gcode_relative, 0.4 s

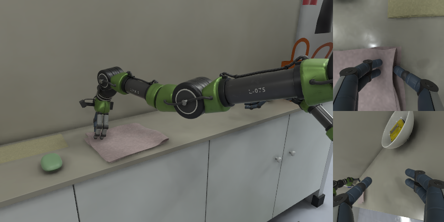R 638 -112 85, 74 52 -42, 0 -63 -77, 70, tips 0 -44 145, 12 43 147, -12 43 147. L 782 536 19, -10 28 -95, 99 -5 -12, 24, tips 0 19 142, 12 -21 145, -12 -23 145. Camera -109 766 436, 80 -49 -35, -53 -85 -1

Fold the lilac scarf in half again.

T1 G91 G1 X0.0 Y0.1 Z0.0 A0.0 B0.0 C0.0 S69.8
T2 G91 G1 X2.1 Y0.7 Z0.5 A0.0 B0.4 C-0.3 S21.4
T2 M100 (thumb) 0.0 5.8 3.7
T2 M100 (index) 0.0 -2.7 1.9
T2 M100 (middle) 0.0 -3.4 1.7
